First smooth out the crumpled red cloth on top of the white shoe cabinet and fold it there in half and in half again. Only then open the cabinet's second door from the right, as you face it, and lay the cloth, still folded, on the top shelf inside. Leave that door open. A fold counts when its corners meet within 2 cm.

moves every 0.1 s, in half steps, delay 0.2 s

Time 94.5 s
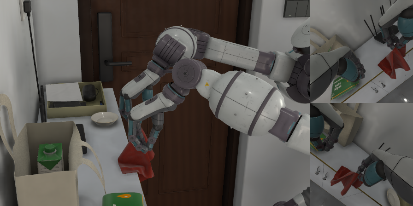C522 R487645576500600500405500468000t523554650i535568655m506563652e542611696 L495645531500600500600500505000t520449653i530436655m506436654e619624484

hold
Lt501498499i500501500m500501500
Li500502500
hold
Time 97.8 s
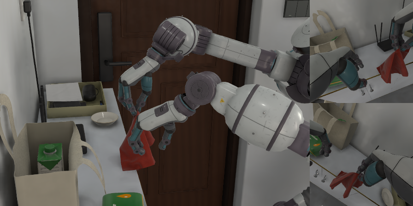C522 R486633576500600500404500473000t523554650i535568655m506563652e543604693 L499645531491594533598501521043t521474653i530411655m506411654e631630477

R497462500500504500500 L516508505533486510500
R497462500500506500500 L515510509531486512500
R497460500 L516510512531486512500
R496460502500504500500 L517512513531486512500
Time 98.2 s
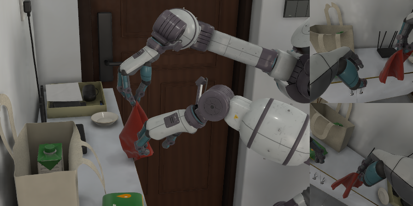C522 R486625576500600500403500476000t523554650i535568655m506563652e545600691 L502646533481582554595501532042t521473653i530411655m506411654e641636473

R496462502502504501500 L517512513531486512500
R497466500502504501500 L517510511529488512500e546506490
R497472500500504500500 L515508509524490511500e539502492
R499480502 L509504507518492506500e524508496
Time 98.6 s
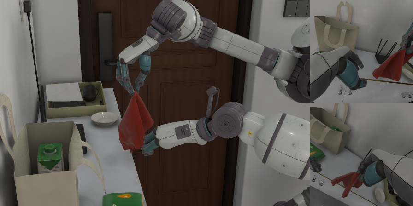C522 R485616577500600500402500479000t523554650i535568655m506563652e546595688 L505647537468566568591501542042t521473653i530411655m506411654e651641470

R499488502500502500500 L505506506510496503500
R497494500 L502502504506498502500
hold
hold
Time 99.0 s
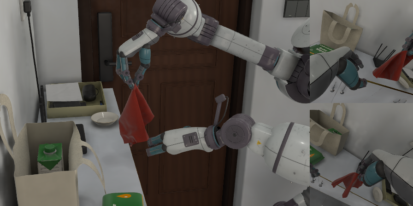C522 R485612577500600500402500481000t523554650i535568655m506563652e548593686 L507648539460554574588500548042t521473653i530411655m506411654e657642469

hold
hold
R500500500
hold
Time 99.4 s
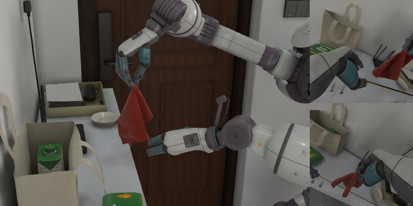C522 R485611577500600500402500482000t523554650i535568655m506563652e548593686 L508648539459553574588500548042t521473653i530411655m506411654e658642469

hold
hold
hold
hold
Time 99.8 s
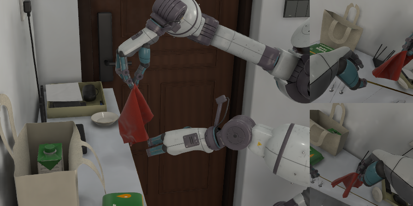C522 R485611577500600500402500482000t523554650i535568655m506563652e548593686 L507648539459553574588500548042t521473653i530411655m506411654e657642469

hold
hold
hold
hold
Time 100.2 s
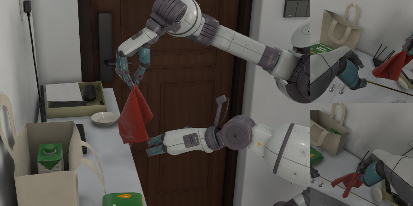C522 R485611577500600500402500482000t523554650i535568655m506563652e548593686 L507648539459553574588500548042t521473653i530411655m506411654e657642469

L502502504500494500500
L503500510503488502500
L507500518504480505500
L510498523505474506500
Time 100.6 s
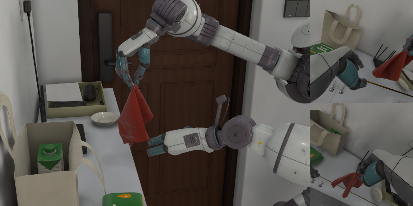C522 R485611577500600500402500482000t523554650i535568655m506563652e548593686 L507648539457553573586500551042t521473653i530411655m506411654e658642469

L511498529508468509500
L511498531508466509500
L511498531508466509500
L510498533509466507500e464512507
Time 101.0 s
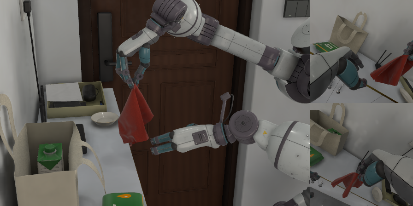C522 R485611577500600500402500482000t523554650i535568655m506563652e548593686 L509648544440546565574502567042t521473653i530411655m506411654e658644469

L507498533509466507500e451512510
L504498534508466509500e441516515
L496500535507466511500
L485500536505464509500
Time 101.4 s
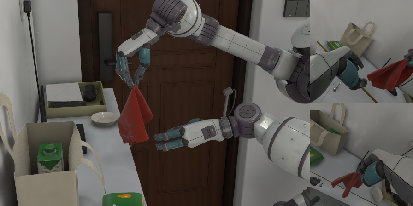C522 R485611577500600501402500482000t523554650i535568655m506563652e548593686 L510646550422538550555501584042t521473653i530411655m506411654e651647470

L472504536504466508500
L464506533502472507500
L464508527502480504500e419514539
L467510520500488503500e441508530
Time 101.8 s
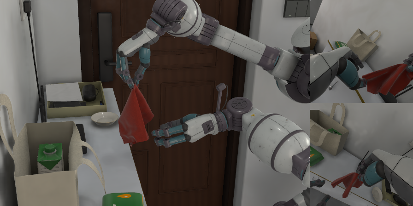C522 R485611577500600501402500482000t523554650i535568655m506563652e548593686 L506646557410530531532501595042t521473653i530411655m506411654e633652477

L466510514e460526525
L467510510e472540524
L468512508e475524519
L471512508e479512514
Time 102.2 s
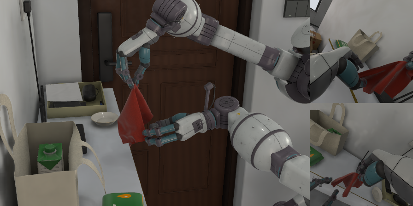C522 R485611577500600500402500482000t523554650i535568655m506563652e548593686 L498647560407528524525501597042t521473653i530411655m506411654e619656484

L478506506
L486502505
hold
hold
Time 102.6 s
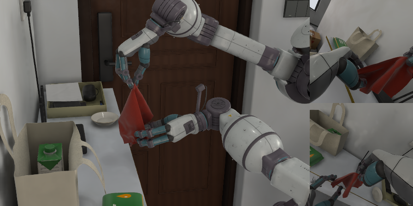C522 R484611577500600500402500482000t523554650i535568655m506563652e548593686 L492649561407528524525501597042t521473653i530411655m506411654e615660487

L500502500
hold
hold
hold
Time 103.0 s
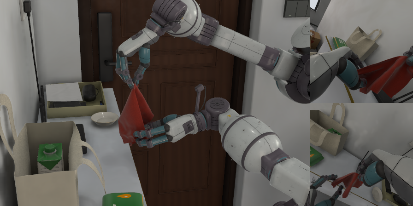C522 R485611577500600500402500482000t523554650i535568655m506563652e548593686 L492649562407528524525501597042t521473653i530411655m506411654e614660487

hold
hold
hold
hold
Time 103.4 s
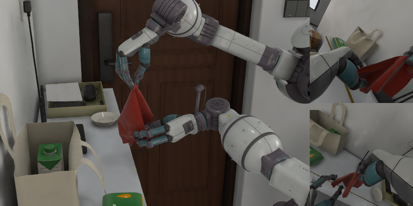C522 R485611577500600500402500482000t523554650i535568655m506563652e548593686 L492649562407528524525501597042t521473653i530411655m506411654e614660487

L498500496
L496500492t500499500i500503499m500501500
Lt500496500i500507499m500505500
L500500497i500506500
Lt500496500m500505500
Lt500496500i500504500m500505500
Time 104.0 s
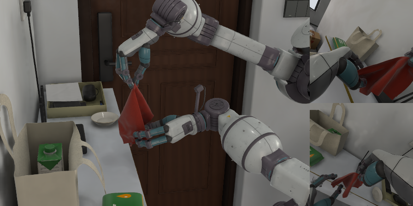C522 R485611577500600500402500482000t523554650i535568655m506563652e548593686 L492649561407528524525501597038t521472653i530414654m506412654e615660487

Li500506500m500505500
Lt500496500m500505500
Lt500496500i500505500m500505500
Lt500496500i500506500m500505500
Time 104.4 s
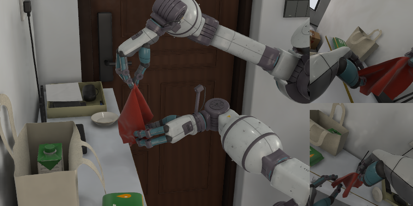C522 R485611577500600500402500482000t523554650i535568655m506563652e548593686 L492649560407528524525501597027t521467653i530420655m506419654e615660487

Lt500496500m500505500
Lt500496500i500506500m500505500
Lt500496500i500506500m500505500
Lt500496500i500506500m500505500
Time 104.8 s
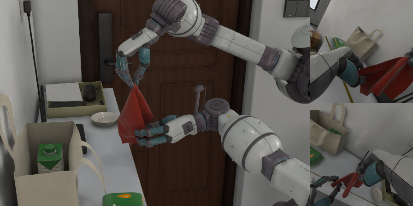C522 R485611577500600500402500482000t523554650i535568655m506563652e548593686 L492649560407528524525501597016t521463653i530427655m506425654e615660487

Lt500496500i500506500m500505500
Lt500496500i500506499m500505500
Lt500495500i500506499m500505500
Lt500495500m500505500
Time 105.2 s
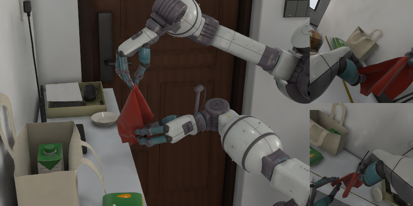C522 R485611577500600500402500482000t523554650i535568655m506563652e548593686 L492649560407528524525501597005t522458653i530434655m506431655e615660487

Lt500495500m500505500
Lt500493500
Lt500492498i500507498m500502499
Lt502478492i499515494m500506496
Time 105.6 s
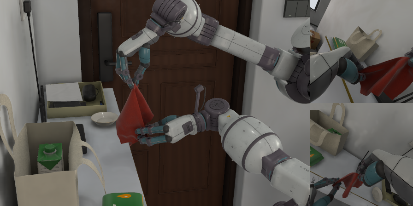C522 R485611577500600500402500482000t523554650i535568655m506563652e548593686 L492649560407528524525501597000t522456654i530437655m506437655e615660487

Lt504466486i498523490m501511494
Lt504462483i498526488m501512494
hold
hold
Lm502509495
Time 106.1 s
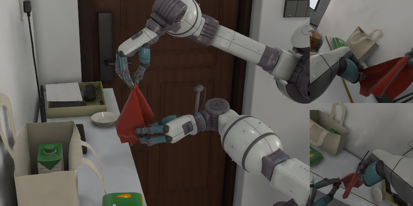C522 R485611577500600500402500482000t523554650i535568655m506563652e548593686 L492649560407528524525501597000t522454654i531437655m506441654e615660487

hold
hold
hold
hold
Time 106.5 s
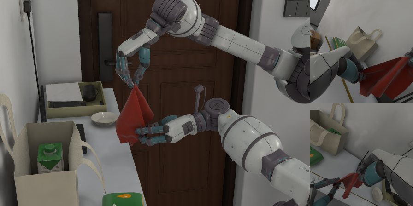C522 R485611577500600500402500482000t523554650i535568655m506563652e548593686 L492649560407528524525501597000t521454654i530437655m506442654e615660487

hold
R500502500 L501498496500502497500
R502506501 L502496491498506493500
R503510500 L504492485495512491500
R503512500500498500500 L505488481490518487500
R504516498 L507484475488522483500
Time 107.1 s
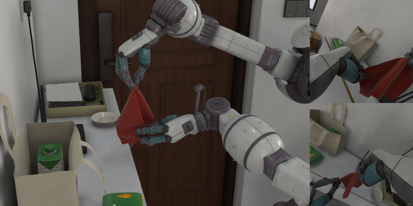C522 R485612577500600500402500482000t523554650i535568655m506563652e548593686 L492649559409531526528501596000t521454654i530437655m506442654e616660486

R504518501500498500500 L506482469488526480500e549454470
R504520501 L506482469487528477500
R503520500498498499500 L506482469487528477500
R504520498498496499500 L508482471486528479500
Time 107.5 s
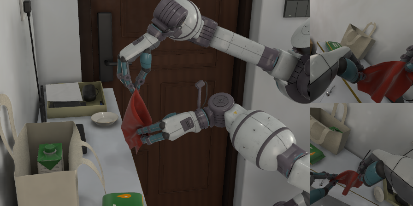C522 R486616577500600501402500480000t523554650i535568655m506563652e547595687 L493647554419545538544505590000t521454654i530437655m506442654e625653480

R504520498 L506480469486526479500
R504520498500498500500 L505480471486526479500
R503520500 L505482471486528479500
R503522500500498500500 L504484472486526479500
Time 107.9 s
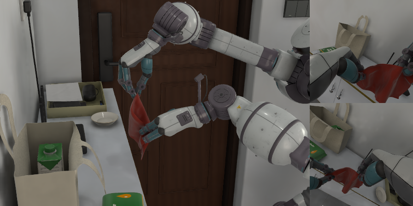C522 R487620576500600500402500478000t523554650i535568655m506563652e546597689 L496644549436562546562505579000t521454654i530437655m506442654e632645476

R503522500 L502486474485526481500e504470498
R503522500500498500500 L500490480481526482500
R503524500500496500500 L499492482479524484500
R501526498 L497500485477524487500
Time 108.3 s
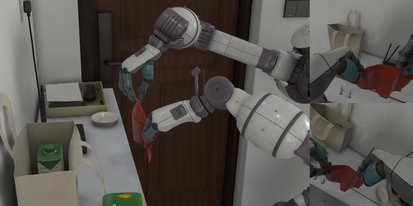C522 R487625576500600500403500477000t523554650i535568655m506563652e545600690 L497641543457575549577502564000t521454654i530437655m506442654e634639475

R498526499500496500500 L494502485475524490500
R500526497 L491504488475524490500
R500526497498496499500 L493504489475524490500
R498528499 L493504489475524490500
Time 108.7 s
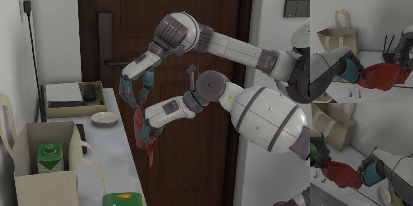C522 R487630576500600500403500474000t523554650i535567655m506563652e544603692 L497642540473587541587504549000t521454654i530437655m506442654e631636477

R498528499500498500500 L493504489473522492500
R498526499500496500500 L493506489472522491500
R500526500500496500500 L493506489473524489500e477482513
R500528500 L492504491475524490500e476476514
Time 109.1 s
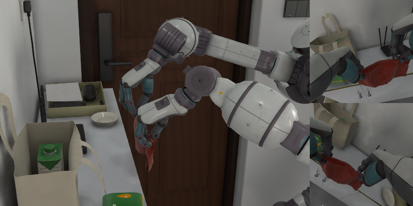C522 R487637575500600500404500472000t523554650i535567655m506563652e543606693 L496643537485595527595505531000t521454654i530437655m506442654e626633479

R500528500500498500500 L495504491475522490500e476484514
R500524497500496500500 L496506492476520492500e480486512
R498520499 L496506492479518494500e485492509
R498512499500498500500 L496502495485512496500e489492507
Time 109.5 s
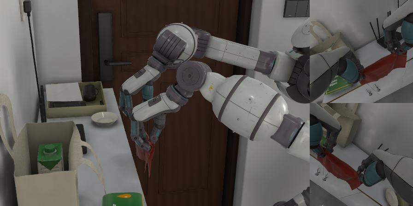C522 R487642575500600500405500470000t523554650i535567655m506563652e542609694 L495645534497599510599502513000t521454654i530437655m506442654e620629482

R500510500 L498504496491508495500
hold
R502504501
hold
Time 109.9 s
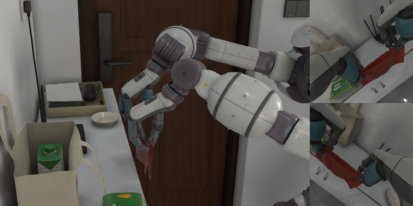C522 R487645575500600500405500468000t523554650i535567655m506563652e542611695 L495645532500600500600500505000t521454654i530437655m506442654e618627484

hold
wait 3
R492512497501500498500 L493512499500500497500
R484526495502500494500 L484526498499500494500
R469546494503500490500 L470546497500500490500
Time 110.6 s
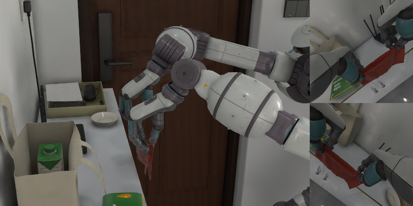C522 R487645575500600500405500468000t523554650i535567655m506563652e541611695 L495645532501600500600499505000t521454654i530437655m506442654e617627484

R458560493504500488500 L459562494500500487500
R450568489505500486500m500494497 L449568494501500486500
R446566488504500485500 L443564492499500484500
R436554488504500485500 L435556490499500484500e438504548
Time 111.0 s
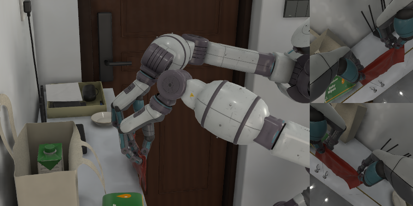C522 R480656574509600503406509468000t523554650i535567655m506563652e540616690 L488656531509600501600491505000t521454654i530437655m506442654e612630487

R427546489504500488500t503525488 L427546489500500487500e432500556
R427538486505500491500 L427538489500500490500e433504560
R431532487503500492500 L433532489499500492500e438502561
R446520488 L443522489498500496500e448502554
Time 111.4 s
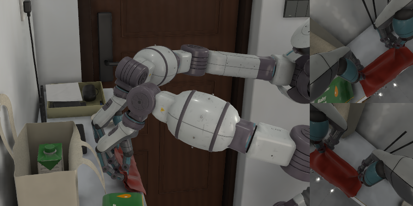C522 R466667571520598506407521469000t522554650i535568655m506563652e540623676 L474668529521598502598479504000t521454654i530437655m506442654e598632498

R459516494500500500500t503525489 L458516493t504463484i498524489m501509495e465504539
R472504496t502516493i494485493m501499499 L472504496t503473489i499515493m501502497e480496522
R487502497t500498500i495497497m500507501 L487500497t501492496i499497500m500490500
R494498498t499485502i495508499m500513502 L494498498t500506499i499494498m500482501
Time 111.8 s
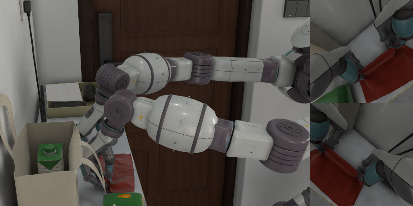C522 R455672569524597507408525469000t522555651i535568655m506563652e543626659 L463672526524597502597476504000t521454654i530437655m506441654e586633509

R497494498t499483503i497508500m500513503 L496496499t500509500i498487500m499483502
R498496499t500484503i498509501m500509502 L497496500t501512501i499485499m500489501
R497496500t500495502i500503501m500502501 L500494500t500502500i500494500m500501500
R497496500t500497500i500503500m500503500 L498494499t500501500i500498500m500501500
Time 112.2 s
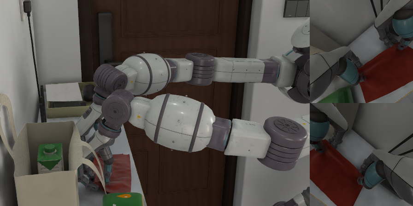C522 R454671568523597507408524469014t521541653i530576654m506576654e544626656 L462672526524597501597476505013t521459653i530427655m506423655e585632511

R498492499t500498500i500503500m500503500 L497494500t500503500i500498500m500497500
R496488499 L497488500i500496500m500494500
R496482499t500499500i501500500m500500499 L497480500t500501500i500499500m500498500
R499472502t500497500i500503500m500503500 L497468500500502500500t500503500i500497500m500497500
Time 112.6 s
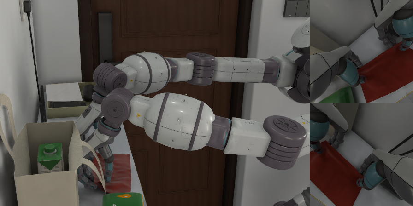C522 R453670568523597507408524469024t521536653i530580655m506580655e544626655 L461671526524597501597476505021t521463653i530421654m506422654e584631512

R502460507500498503500t500499500i500501500m500501500 L498460503500504500500t500502500i500498500
R511456521497496508500t500496500i500504500m500504501 L505460509502512504500t500506500i500495500m500495500
R522458537494494511500t500494500i500506500m500506500 L513470515502520507500t500505500i500496500m500495500
R530462553493490515500t500492500i500507500m500507500 L520478520503526510500
